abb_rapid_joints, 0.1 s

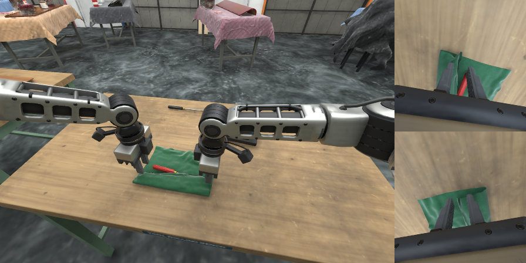R joints 80 18 -97 96 79 -81 -1, 406 -21 886, 0 0 -100, -99 16 0, 26. L joints 97 42 -118 104 90 -66 -39, 426 188 892, -1 0 -100, 99 -17 0, 26. Torso joints 445. Base. Camera 123 4 1323, 73 3 -68, 5 -100 0
T_ROB_R: MoveAbsJ [79.9,18.2,-97.4,96.1,78.9,-80.5,-1.4], vmax, fine, tool0;
T_ROB_R: g_MoveTo 26.0;
T_ROB_L: MoveAbsJ [97.3,42.1,-118.4,104.2,90.0,-65.9,-39.3], vmax, fine, tool0;
T_ROB_L: g_MoveTo 26.1;
Set_torso [444.6];
Set_base [0.0,0.0,0.0];

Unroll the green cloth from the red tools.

T_ROB_R: MoveAbsJ [79.6,18.0,-97.6,96.0,78.6,-80.4,-1.3], vmax, fine, tool0;
T_ROB_L: MoveAbsJ [97.0,42.0,-118.5,104.1,89.6,-65.6,-39.1], vmax, fine, tool0;
Set_base [-0.1,0.1,0.0];
